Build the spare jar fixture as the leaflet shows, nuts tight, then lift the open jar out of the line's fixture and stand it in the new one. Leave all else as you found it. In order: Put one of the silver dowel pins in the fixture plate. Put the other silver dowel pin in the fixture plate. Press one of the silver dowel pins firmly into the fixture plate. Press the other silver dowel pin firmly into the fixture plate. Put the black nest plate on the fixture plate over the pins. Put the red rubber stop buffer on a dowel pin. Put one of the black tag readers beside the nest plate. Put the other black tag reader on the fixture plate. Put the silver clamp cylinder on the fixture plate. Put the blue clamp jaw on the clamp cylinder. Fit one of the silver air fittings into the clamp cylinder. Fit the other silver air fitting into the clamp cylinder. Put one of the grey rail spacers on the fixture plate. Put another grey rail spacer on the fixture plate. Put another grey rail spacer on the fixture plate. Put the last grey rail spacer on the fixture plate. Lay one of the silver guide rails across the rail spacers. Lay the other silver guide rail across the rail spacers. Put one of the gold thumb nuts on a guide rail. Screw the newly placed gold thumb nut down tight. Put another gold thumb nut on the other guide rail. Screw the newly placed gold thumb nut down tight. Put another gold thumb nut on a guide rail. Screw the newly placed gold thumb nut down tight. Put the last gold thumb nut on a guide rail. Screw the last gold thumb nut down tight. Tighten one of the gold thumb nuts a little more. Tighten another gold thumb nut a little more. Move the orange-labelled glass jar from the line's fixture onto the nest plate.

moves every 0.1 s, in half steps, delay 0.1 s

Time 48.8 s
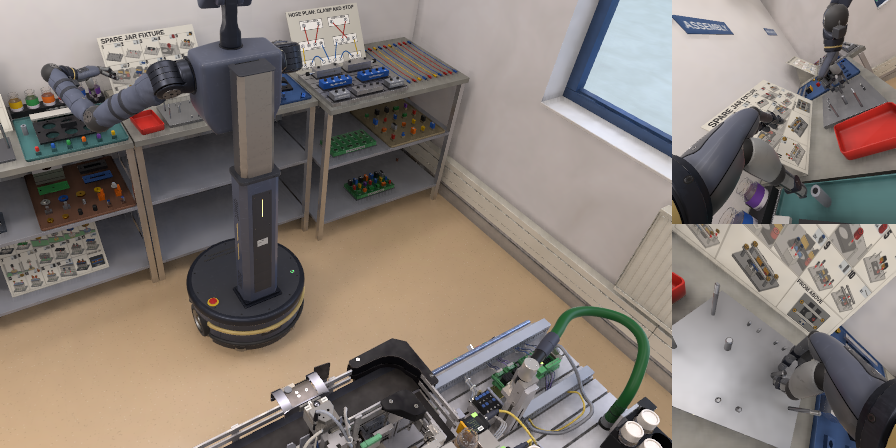C541 R374799788505600496447506585003t515533625i516559626m507544564r490542558l479541552e459742803 L287775760533586538444550434096t515512623i521394624m504394625r487393622l472396602e310760675

Rm500500504r500497504l500499505
Rm500500503r500497504
Rm500500502r500498504
R500496500l500500502
R500488500i500499499m499500502r500500502l500500502
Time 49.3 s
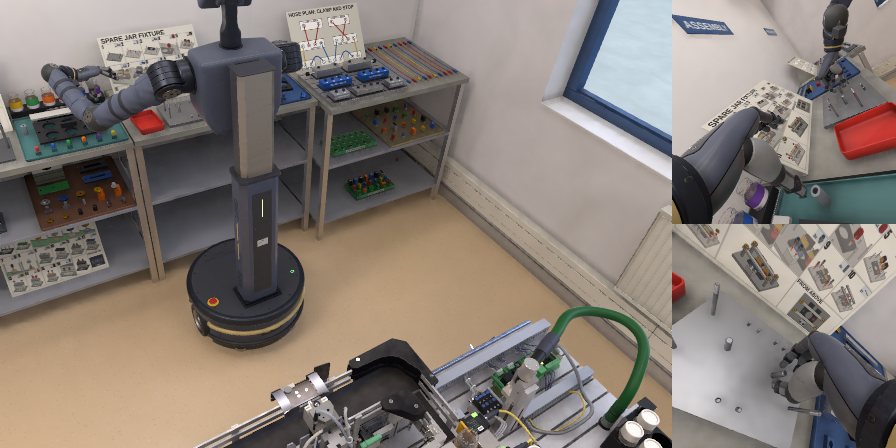C541 R374800788505600496447506585010t515529624i515565626m507544569r490539563l479540557e459742803 L287775760533586538444550434096t515512623i521394624m504394625r487393622l472396602e310760675

R501478498m499500502
R503470500502500501500m500500502r500500502
R502468501505500504500m500500502r500501501l500500501
R501480498508500509500m500500502r500501501
R503492497511500512500m500500502r500501501
